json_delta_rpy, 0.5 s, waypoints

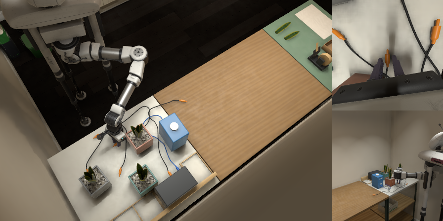R 711 95 21, 21 -9 -97, -85 -51 -13, 25. Base. Camera 1221 162 1465, -39 16 -91, 31 95 4

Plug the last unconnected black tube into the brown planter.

{"arm": {"position": {"x": 1.0, "y": -0.3, "z": -3.9}, "rotation": {"roll": 0.0, "pitch": -0.1, "yaw": 0.0}, "grip": 0.00}, "base": {"forward": 0.2, "left": 0.1, "turn_left": 0.0}}
